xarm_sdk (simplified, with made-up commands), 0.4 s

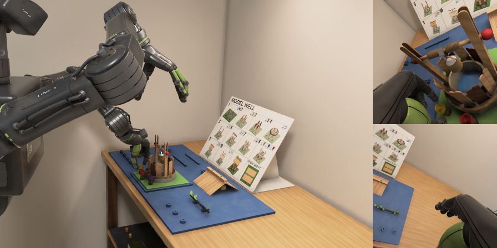R 427 9 392, 0 0 -100, 100 0 0, 96, tips 15 -12 123, 21 106 124, 4 106 125, -13 107 122, -28 104 102. L 393 377 60, 2 8 -100, -67 -74 -7, 17, tips 15 -24 124, 15 -69 125, 6 -43 74, -10 -40 66, -22 -40 59. Base. Camera 330 -1023 601, 16 95 -26, 99 -15 4
right.set_servo_cartesian([426.5, 8.8, 392.4, -179.9, 0.1, 90.0])
right.set_gripper_position(850)
right.move_thumb(15.0, -12.0, 123.1)
right.move_index(21.1, 105.6, 124.2)
right.move_middle(4.0, 106.2, 125.3)
right.move_ring(-12.5, 106.7, 121.6)
right.move_little(-28.1, 104.4, 102.2)
left.set_servo_cartesian([393.0, 377.0, 59.6, -175.7, 2.1, -41.9])
left.set_gripper_position(152)
left.move_thumb(14.9, -24.2, 124.2)
left.move_index(15.2, -69.4, 125.3)
left.move_middle(6.1, -43.4, 74.2)
left.move_ring(-9.9, -40.2, 65.7)
left.move_little(-21.8, -39.5, 59.0)
base.move(0.0, 0.0, 0.0)

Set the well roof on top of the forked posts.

right.set_servo_cartesian([426.2, 8.6, 392.6, -179.9, 0.1, 90.0])
right.move_thumb(14.9, -11.9, 123.1)
left.set_servo_cartesian([391.3, 377.5, 117.0, -175.7, 2.1, -41.9])
left.set_gripper_position(151)
left.move_thumb(15.6, -24.6, 124.2)
left.move_index(14.8, -69.8, 125.1)
left.move_middle(5.7, -43.9, 73.9)
left.move_ring(-9.9, -40.2, 65.9)
left.move_little(-21.7, -39.5, 59.0)
base.move(0.0, -0.1, 0.0)
